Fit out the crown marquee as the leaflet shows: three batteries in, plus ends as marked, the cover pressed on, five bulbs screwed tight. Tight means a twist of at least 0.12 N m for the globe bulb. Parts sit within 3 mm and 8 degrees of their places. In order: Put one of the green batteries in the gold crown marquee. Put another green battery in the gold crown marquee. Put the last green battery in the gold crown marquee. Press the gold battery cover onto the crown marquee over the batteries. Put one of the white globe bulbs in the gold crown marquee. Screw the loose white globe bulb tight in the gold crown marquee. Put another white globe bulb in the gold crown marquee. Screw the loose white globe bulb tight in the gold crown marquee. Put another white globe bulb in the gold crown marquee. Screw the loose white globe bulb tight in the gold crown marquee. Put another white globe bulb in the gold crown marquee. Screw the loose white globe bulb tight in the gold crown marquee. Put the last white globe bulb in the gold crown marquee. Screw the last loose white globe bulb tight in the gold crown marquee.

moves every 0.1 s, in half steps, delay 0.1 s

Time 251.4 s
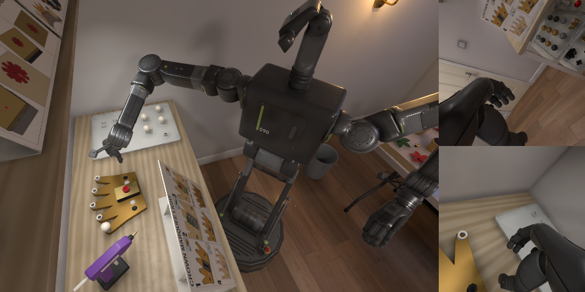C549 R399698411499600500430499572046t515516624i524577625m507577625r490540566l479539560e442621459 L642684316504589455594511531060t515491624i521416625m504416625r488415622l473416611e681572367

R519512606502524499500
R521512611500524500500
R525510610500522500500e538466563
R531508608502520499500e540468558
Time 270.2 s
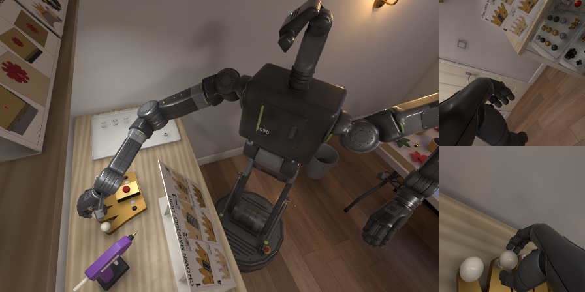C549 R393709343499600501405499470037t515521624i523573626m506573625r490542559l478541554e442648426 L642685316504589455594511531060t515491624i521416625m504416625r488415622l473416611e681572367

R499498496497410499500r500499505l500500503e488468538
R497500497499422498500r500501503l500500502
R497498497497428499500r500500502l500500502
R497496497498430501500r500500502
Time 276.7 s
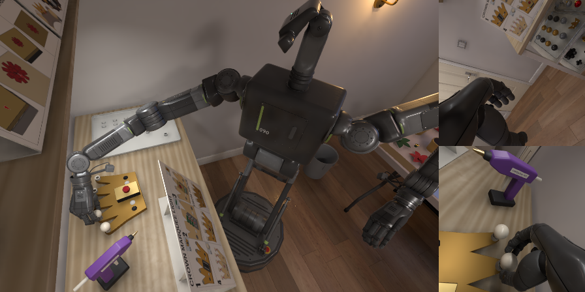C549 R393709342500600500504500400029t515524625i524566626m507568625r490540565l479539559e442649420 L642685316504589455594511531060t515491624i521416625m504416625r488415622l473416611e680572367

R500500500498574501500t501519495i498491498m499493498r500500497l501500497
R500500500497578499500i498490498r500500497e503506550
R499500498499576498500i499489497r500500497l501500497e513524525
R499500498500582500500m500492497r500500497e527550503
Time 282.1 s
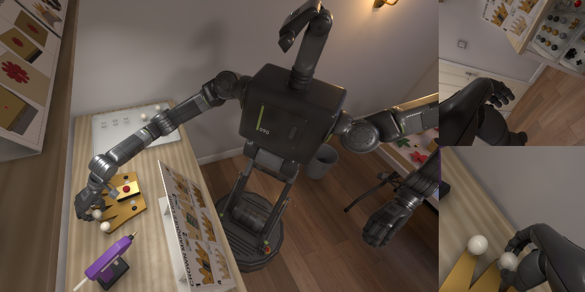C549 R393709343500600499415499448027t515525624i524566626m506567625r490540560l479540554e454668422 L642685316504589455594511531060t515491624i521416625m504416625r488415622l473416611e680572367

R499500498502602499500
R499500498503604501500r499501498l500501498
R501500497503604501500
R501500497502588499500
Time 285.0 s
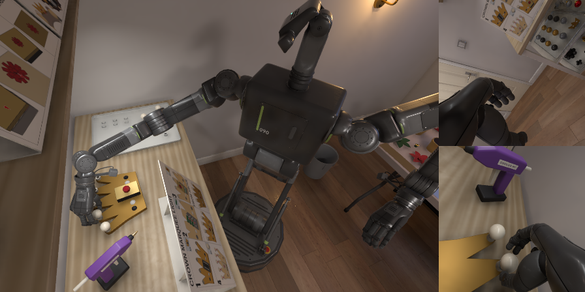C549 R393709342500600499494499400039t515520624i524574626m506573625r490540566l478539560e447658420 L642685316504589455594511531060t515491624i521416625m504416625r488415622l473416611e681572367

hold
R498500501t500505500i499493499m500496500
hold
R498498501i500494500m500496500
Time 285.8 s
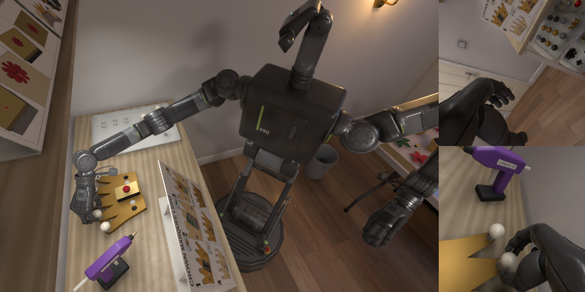C549 R393709342500600499492499400031t515522624i524568625m506568625r490540566l478539560e447658421 L642685316504589455594511531060t515491624i521416625m504416625r488415622l473416611e681572367

R500500500500570500500t501511498i499494499m500496499r500500497l501500497e529546528
R500500500500592500500t501512497i499494498m500495498e545562511
R497500499500598500500t502512497i499493498m500494498r500500497l501500497
R497500499502600499500t502513497i499491498m500493498r500500497l501500498
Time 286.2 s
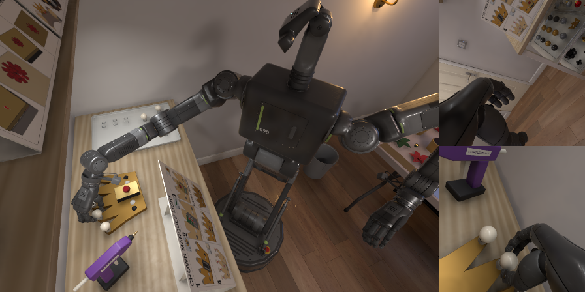C549 R393709343500600499437499422028t514525624i524567625m507568625r490540563l479539557e454668423 L642684316504589455594511531060t515491624i521416625m504416625r488415622l473416611e681572367

R499500498503602501500t502515496m499493497r500500497l500500498
R499500498501602502500t502516496i498490497m499492497r500500497l500500498
R498500501500602500500r500500497l500500498
R498500501502600499500m500493498l500501498
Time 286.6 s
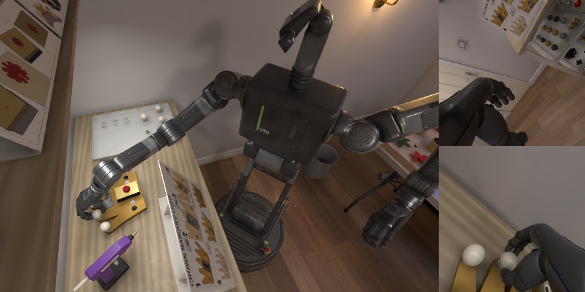C549 R393709343500600499401499483027t515525624i524567625m506567625r490540559l479539554e461674413 L642685316504589455594511531060t515491624i521416625m504416625r488415622l473416611e681572367

R498500501502598499500
R499500498503564501500t501516496r500501498l500501498
R500498500503526501500
hold
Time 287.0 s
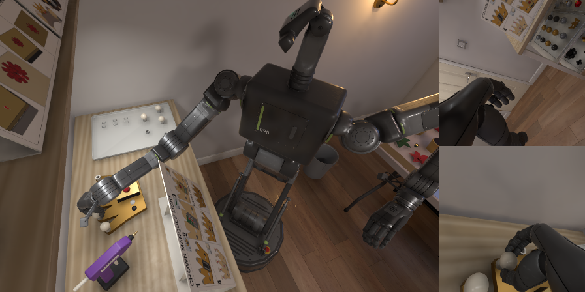C549 R392709343499600500405499530027t515525624i524567625m506567625r491541557l479541552e463672400 L642685315504589455594511531060t515491624i521416625m504416625r488415622l473416611e681572367

Rr499501499l500501499
R500500500
Rt501509498i499495499m500496499r500501500
Rt500501500i500499500m500499500r501499500l500499501
Rt500499500i500501500m500501500
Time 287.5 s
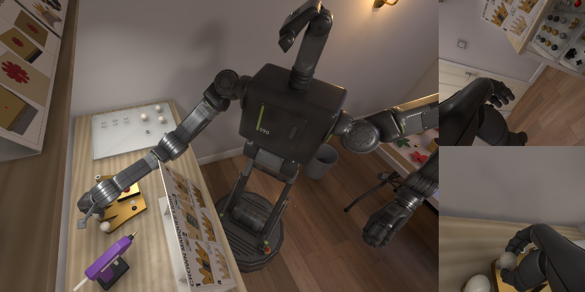C549 R392709343499600500405499530029t515524624i524568626m506568625r491541556l478541551e463672399 L642685316504589455594511531060t515491624i521416625m504416625r488415622l473416611e681572367

Rt500498500i500501500m500502500
R500500500500482500500t500498500i500502500m500502500
R500500500499444498500t500498500i500502500m500503500
R498502501499414498500t500497500i500503500
R498500501500400500500t500498500
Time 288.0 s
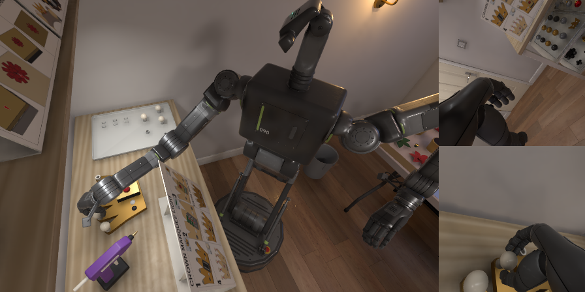C549 R393709343500600500400500505035t515522624i524571626m506571625r491540556l478540552e462674409 L642685315504589455594511531060t515491624i521416625m504416625r488415622l473416611e681572367

R498498501498400501500m500501500r500500503l501500502
R499498498498398501500i500501500m500501500r499499504l501499504
R499498496497400499500r499500507l500499503
R499498496497402499500l500499505
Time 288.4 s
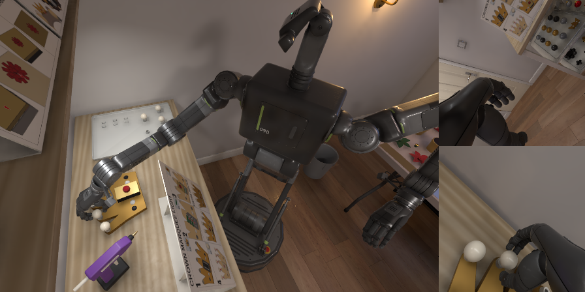C549 R393710343500600500422500437038t515520624i524573626m506573625r490540560l479540554e456670422 L642685316504589455594511531060t515491624i521416625m504416625r488415622l473416611e681572367

R497498497497404499500r500500502
R497500497498404501500r500500502l501500503
R497498497498414501500r500500502
R499498496497450499500l500500501
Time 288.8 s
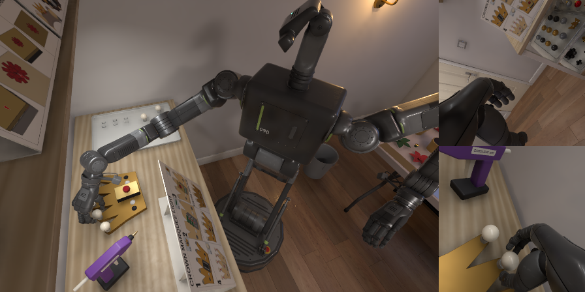C549 R393710343500600500479500402038t515520624i524573626m506573625r490540564l479539559e450662419 L642684316504589455594511531060t515491624i521416625m504416625r488415622l473416611e681572367

hold
Rr500500501
R500498500
Rt500501500i500498500m500499500
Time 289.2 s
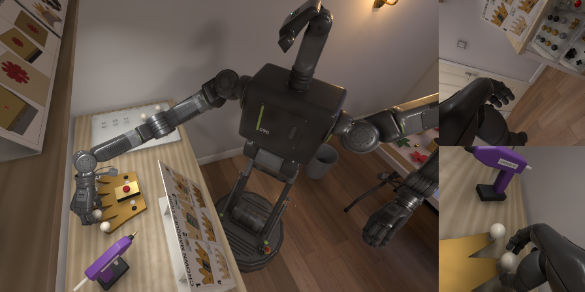C549 R393710342500600499494499400038t515520624i524573626m506573625r490540566l478539559e449661418 L642685316504589455594511531060t515491624i521416625m504416625r488415622l473416611e681572367

Rt500505500i500494500m500495500
hold
R498500501t500505500i500494500m500495500
Rt500499500i500494500m500495500
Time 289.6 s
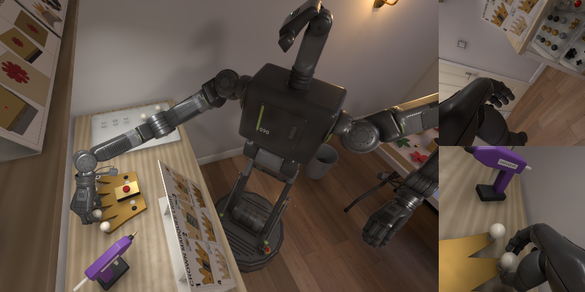C549 R393709343500600499493499400031t515523625i524568626m506569625r490540566l478539559e449661418 L642685316504589455594511531060t515491624i521416625m504416625r488415622l473416611e681572367

Rt500502499i499498499m500498499
R498500501500502500500t501509498i499495498m500496498r500500498l501500499
R498500501502528499500t501517496i499493498m500494497r500500497l501500497
R498498501502564499500t501518496i499492498m500492497r500500497
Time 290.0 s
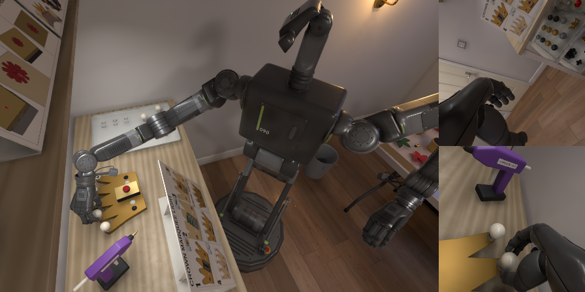C549 R393710343501600500480500402028t515525624i524567625m506568625r490540564l479539557e450662419 L642685316504589455594511531060t515491624i521416625m504416625r488415622l473416611e681572367

R500498500501586502500i498491498r500500497l501500497
R500500500501594502500m500491497r500500497e528538519
R499500498500598500500i498490497r500500497l501500498
R499500498500600500500r500500497l500500498
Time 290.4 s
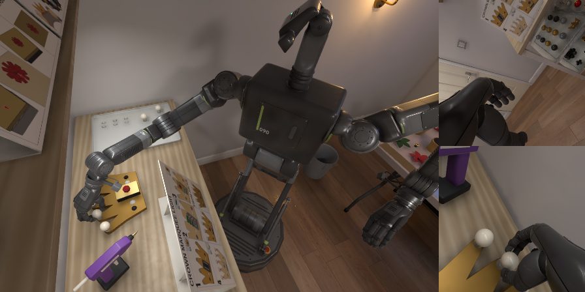C549 R393710343500600500429500429027t515526624i524567626m506568625r490540561l479539555e455669423 L642685316504589455594511531060t515491624i521416625m504416625r488415622l473416611e681572367

R499500498500602500500
R500500500500600500500t502516496r500501497l500501498
R502500499502600499500
R502498499502602499500
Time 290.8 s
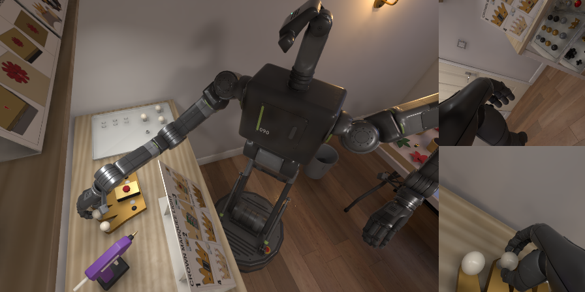C549 R392710343499600499400499494027t515526624i524567625m507568625r491540558l479540552e461674410 L642685316504589455594511531060t515491624i521416625m504416625r488415622l473416611e681572367

R504498499502582499500r499501499l500501499
R504498499502542499500
hold
Rr500501499l500501499
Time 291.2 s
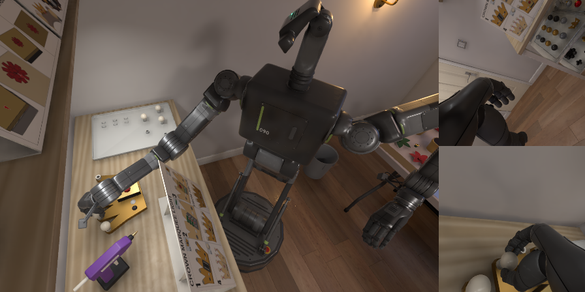C549 R393710343499600500405499530027t515525624i524567625m506568625r490541557l478541552e463672400 L642685315504589455594511531060t515491624i521416625m504416625r488415622l473416611e681572367

hold
Rt501512497i499493498m499493498
R500498500t500504499i500498499m500498499
Rt500499500i500501500m500501500r500499501l500499501
Rt500499500i500501500
R498498501500492500500t500498500i500502500m500502500
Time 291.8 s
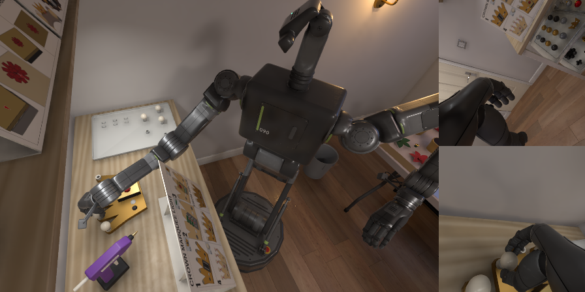C549 R393709343499600500405499530031t515524624i524568626m506570625r490541557l478541552e463672400 L642685316504589455594511531060t515491624i521416625m504416625r488415622l473416611e681572367

R498498501500460500500t500498500i500502500m500502500
R498500501500424500500t500496500i500504500m500504500
R498500501500404500500t500497500m500502500r500500502l501500501e476504592
R498500501500398500500i499503500r500499504l501499504
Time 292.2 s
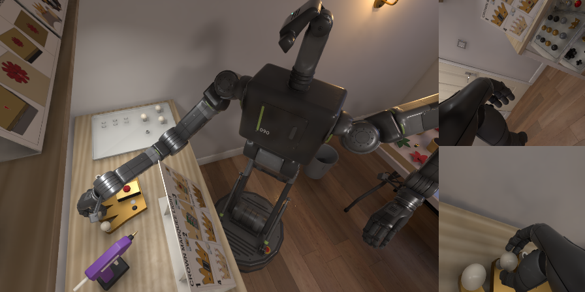C549 R393709343499600500401499486038t515520624i524572626m506573625r490541558l478541552e461674412 L642685316504589455594511531060t515491624i521416625m504416625r488415622l473416611e681572367

R500500500499398498500l500499503
R499500498497400499500r500500506
R499498498497400499500r500500504l500500502
R499498498498402501500r500501503
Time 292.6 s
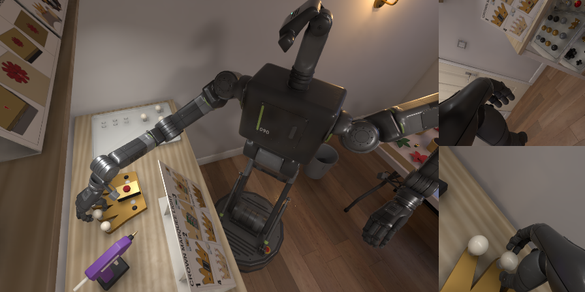C549 R393709343500600500442500419039t515520624i523574626m506573625r490540564l478540556e454668424 L642685316504589455594511531060t515491624i521416625m504416625r488415622l473416611e681572367

R497498497497404499500r500500502
R497500497497406499500l500500502
R497496497497434499500
hold
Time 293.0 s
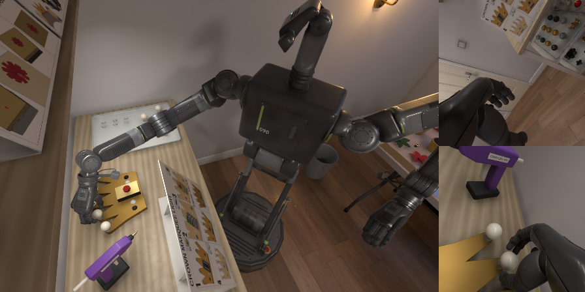C549 R393709343500600499491499400039t515520624i523574626m506573625r490540566l478540558e449661419 L642684316504589455594511531060t515491624i521416625m504416625r488415622l473416611e681572367

Rl501500501
R500500500500500500500l501499501
hold
hold
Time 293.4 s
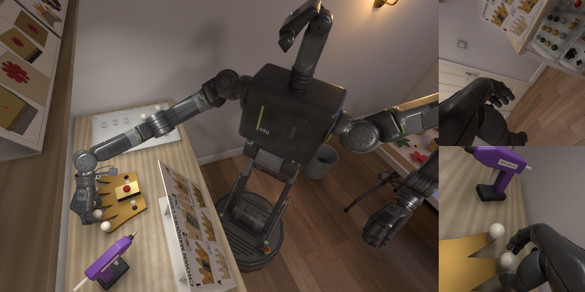C549 R393709343500600499494499400039t515520624i523574626m506573625r490540566l479539559e449661418 L642685316504589455594511531060t515491624i521416625m504416625r488415622l473416611e681572367

Rt500504500i500495500m500495500
R497500499t500505500
R496500499i500494500m500495500
R497500499500502500500t500504500i500494500m500495500
R497500499t500499500i500499500m500497500
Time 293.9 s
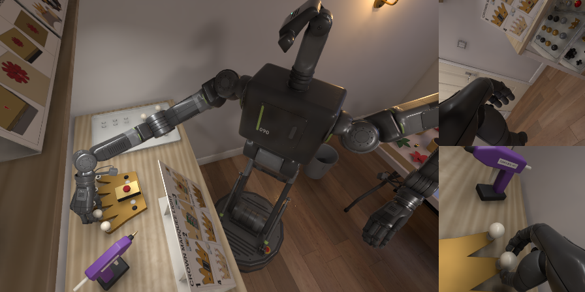C549 R393709343500600499493499400030t515523625i524568626m506568626r490540566l479539559e449660418 L642685316504589455594511531060t515491624i521416625m504416625r488415622l473416611e681572367

R497500499500508500500t500506499i500497499m500497499
R497500499500538500500t501514497i499494498m500495497r500500497l500500498
R499502498500572500500t501519495i499492497m500493496e520534537
R499500498500590500500i499492498m500493497r500500497l501500497e535550521
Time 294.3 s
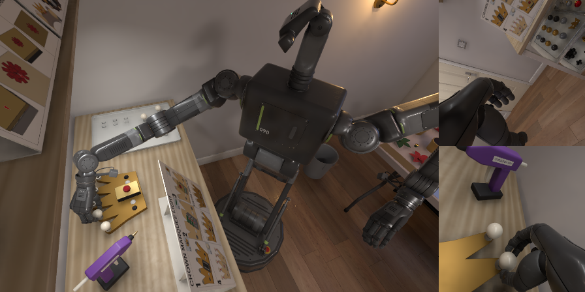C549 R393710343500600499475500403028t515524624i524567625m506566625r490540564l479539558e451664423 L642685316504589455594511531060t515491624i521416625m504416625r488415622l473416611e681572367

R499500496500598500500i499491498m499492498r500500497
R499500496500600500500t502517496r500500497l501501498
R499500496501600502500r500500497l500500498
R499500496501600502500
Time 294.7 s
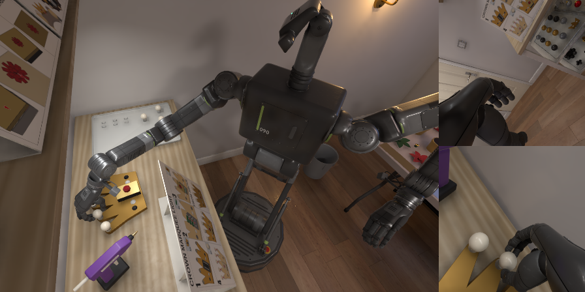C549 R392710343500600499419499442027t514524624i524567625m506566625r490540561l479540555e458672420 L642684316504589455594511531060t515491624i521416625m504416625r488415622l473416611e680572367

R499500496502602499500t503518496r500501497l500500498
R499500498502602499500
R501500497502596499500
R501500496503564501500t504519495m500494497r499501498l500501498
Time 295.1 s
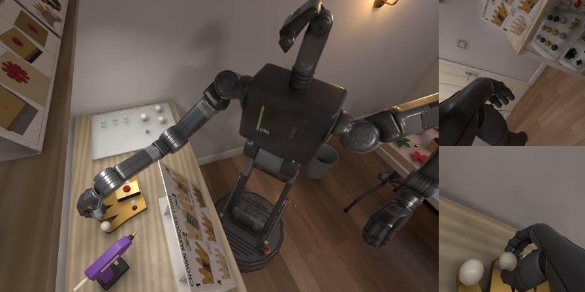C549 R392710344499600499401500510027t514524624i524566625m506565625r491541558l479540553e463674403 L642685316504589455594511531060t515491624i521416625m504416625r488415622l473416611e681572367

R501500496502528499500
hold
Ri498492498r500502499l500501499
hold
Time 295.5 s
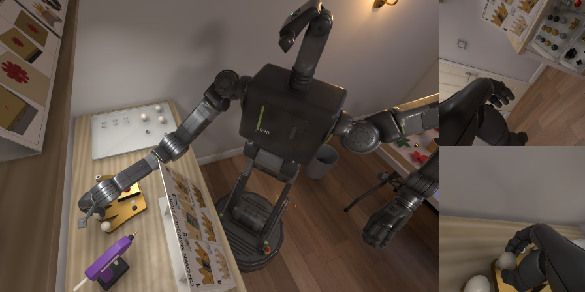C549 R393710344499600500405499531027t514524624i524566625m506566625r490541556l478541551e464673399 L642685316504589455594511531060t515491624i521416625m504416625r488415622l473416611e680572367

Rt502510498i499495499m500496499r500501500
R499500498500498500500t500501500i500499500m500499500r500499500l500499501
Rt500499500i501501500m500501500
Rt500499500i500501500m500502500r500499500
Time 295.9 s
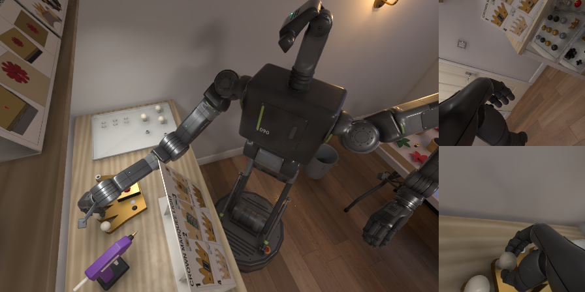C549 R393709344499600500405499530030t514523625i524568626m505567625r490542556l478541551e464673399 L642685316504589455594511531060t515491624i521416625m504416625r488415622l473416611e680572367

R499500496502482499500t500498500i500502500m500502500
R499500496502444499500t500498500i500502500m500502500
R499502498500414500500t501497500i500505500m500505500r500499502l501500502
R499500503499402498500t501498500m501504500r500499506l501500503
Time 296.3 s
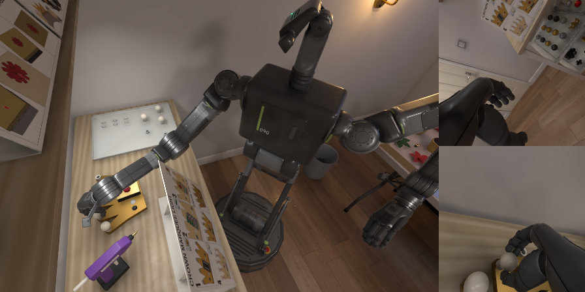C549 R393710343499600500400499496035t514521625i524571626m505570625r490541557l478540552e463675408 L642685315504589455594511531060t515491624i521416625m504416625r488415622l473416611e680572367

R499500503499398498500t501499500r500499505l501499503
R498498501497398499500l501499505
R499500498498400501500r500500502l500499504
R499500496498402501500r500500502l500500504
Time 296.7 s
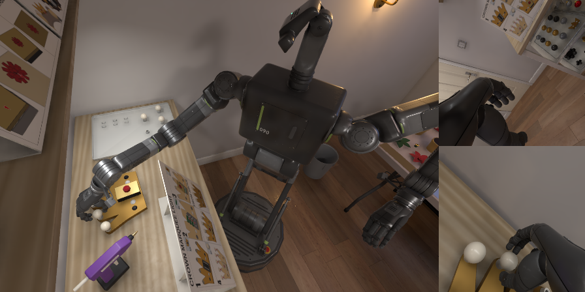C549 R393710343500600500422500437039t515520624i524574626m506573625r490540562l479539557e457671422 L642685316504589455594511531060t515491624i521416625m504416625r488415622l473416611e680572367

R499500496497404499500r500500502l500500502
R497498499499404498500r500500502
R497498499497416499500r500500502
R499498498497448499500r500500502
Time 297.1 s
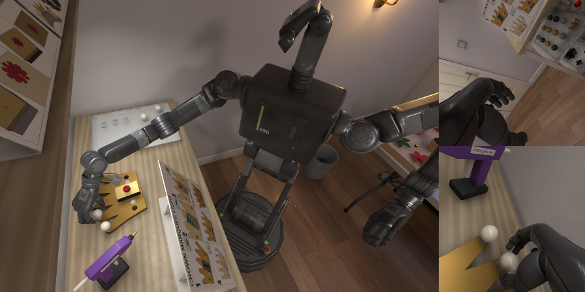C549 R393710343500600500486500401039t515520624i524574626m506573625r490540565l479539559e450663419 L642684316504589455594511531060t515491624i521416625m504416625r488415622l473416611e680572367

hold
hold
R500498500
hold
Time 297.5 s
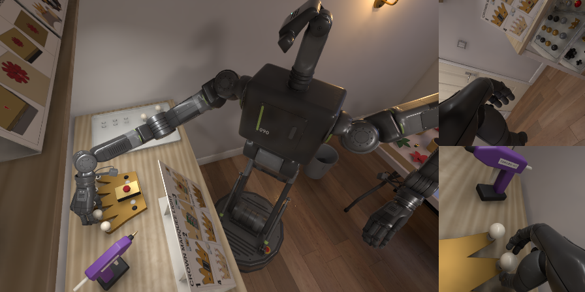C549 R393710342500600499494499400039t515520624i524574626m506573625r490540566l479539559e449662417 L642685316504589455594511531060t515491624i521416625m504416625r488415622l473416611e680572367

hold
Rt500504500i500495500m500496500
Rt500506500i500493500m500495500
R498500501i500493500m500495500
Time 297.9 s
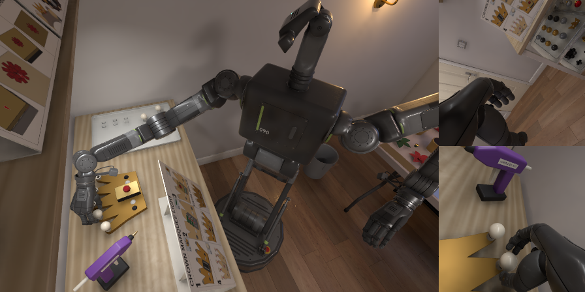C549 R393710343500600499493499400031t515523625i524568626m506569625r490540566l479539559e449662417 L642685316504589455594511531060t515491624i521416625m504416625r488415622l473416611e680572367

R498500501500502500500t500500499i500493500m500495500
Rt500499500i499498500m500494500
R497500499500508500500t501507499i499495499m500497499r500500499
R498500501502540499500t501515497i499493497m500496497r500500497l500500498
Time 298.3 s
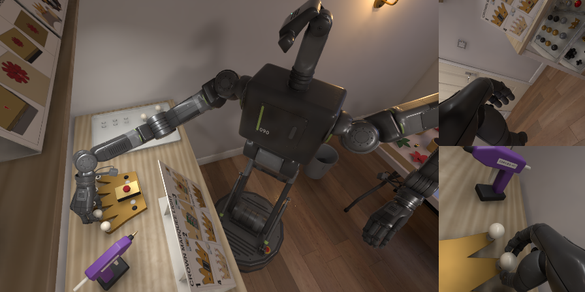C549 R393710343500600499488499401029t515523625i524566626m507567626r490540565l479539559e450662418 L642685316504589455594511531060t515491624i521416625m504416625r488415622l473416611e680572367

R499500503502574499500t502521495i499491497m499494497l501500497
R500500500500592500500t501519495m499493497r500500497
R497500499498596501500t502517496i498489497m499491497r500500497l501501497e531538508
R497500499500596500500m500491497r500500497
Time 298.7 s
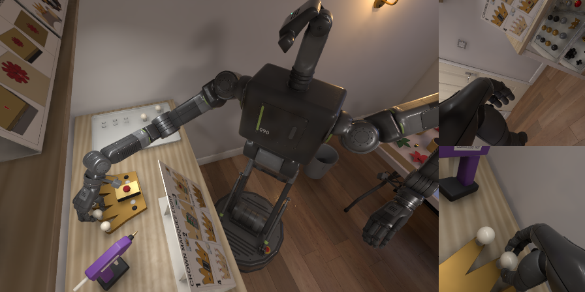C549 R393710343500600499430499428027t515525624i525567626m506567625r490540561l479540555e454669424 L642684316504589455594511531060t515491624i521416625m504416625r488415622l473416611e680572367

R497500499501600502500r500500497l500500498
R497500499501602502500r500500497l500500498
R499500498500600500500
R499500498502600499500m500492497r500501498l500501498
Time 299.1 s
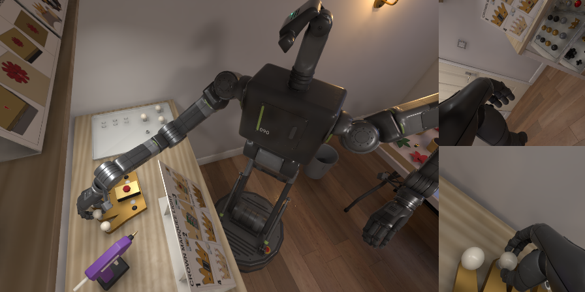C549 R393710343500600499400500492027t515525624i525567626m506567625r491540558l479540553e461674413 L642685316504589455594511531060t515491624i521416625m504416625r488415622l473416611e680572367

R499500498502598499500
R499500498503564501500
R497500499503528501500r499501499l500501499
hold
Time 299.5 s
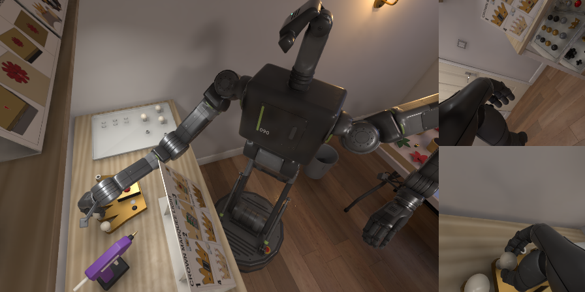C549 R393710343499600500405499530027t514525624i524566626m506567625r490541557l478541552e464673400 L642685315504589455594511531060t515491624i521416625m504416625r488415622l473416611e680572367

hold
Rr500502499
hold
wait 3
R498500501
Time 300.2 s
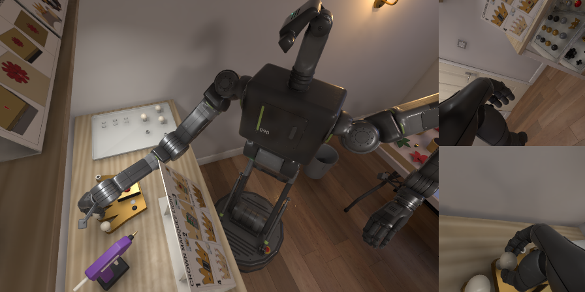C549 R393710344499600500405499530029t514524625i525567626m506567625r490543556l478542551e464672399 L642685316504589455594511531060t515491624i521416625m504416625r488415622l473416611e681572367

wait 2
Rt502510498i499494499m500496499
Rt500501500i500499500m500499500
Rt500499500i500501500m500501500
R498502501500492500500t500499500i500502500m500502500
R497502499499460498500t500499500i500502500m500502500
R499502498499424498500t500498500i500503500m500503500
R500500500500406500500t500496500i500505500m500504500r500499502l500499502e477506589
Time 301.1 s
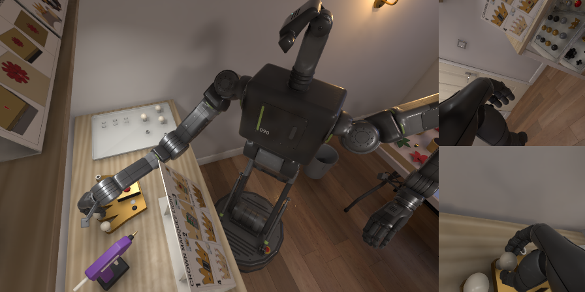C549 R392710343500600500401500512033t515522625i525569626m506569625r490543556l478542551e463674407 L642685315504589455594511531060t515491624i521416625m504416625r488415622l473416611e680572367

R500498500500400500500t500497500i499504500r500498506l500499503
R499498498500398500500t500499500r500499505l501497504
R499500496497398499500t501501500l501499505
R499500498497400499500r500500502
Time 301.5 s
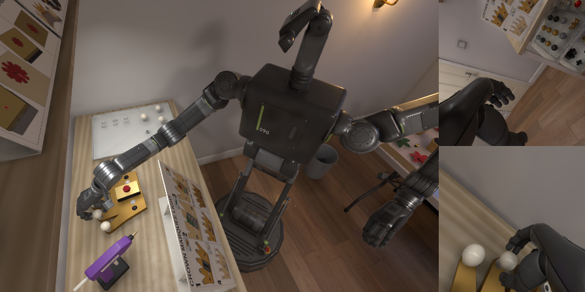C549 R393710343500600501423500436039t515519625i524573626m506573625r490541561l479539556e456671422 L642685316504589455594511531060t515491624i521416625m504416625r488415622l473416611e680572367

R499498498497404499500r500500502l500500503
R499498498497404499500r500500502
R497498497497406499500r500500502l500500502
R499498496497434499500
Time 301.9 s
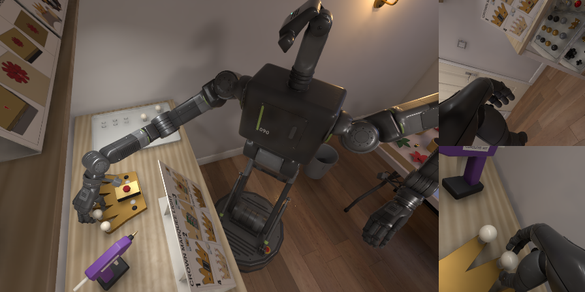C549 R393710343500600500472500404038t515520625i524573626m506573625r490541564l479539559e450663420 L642684316504589455594511531060t515491624i521416625m504416625r488415622l473416611e680572367

R501496496497470499500r500499501
Rr500499501
Rr500499501
hold
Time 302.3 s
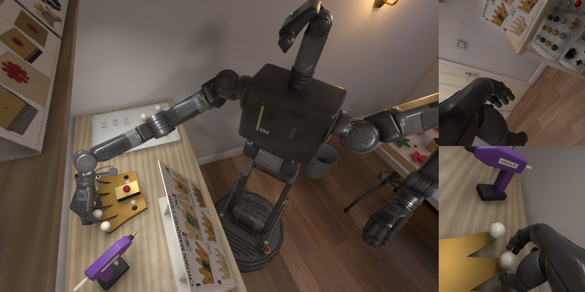C549 R393710343500600499494499400038t515520625i524573626m506573625r490540565l478539560e449661418 L642685316504589455594511531060t515491624i521416625m504416625r488415622l473416611e680572367

Rt500505500i500494500m500495500
R497502499t500506500i500493500
Rt500506500i500493500m500495500
R497500499500502500500t499500500i500498500m500495500
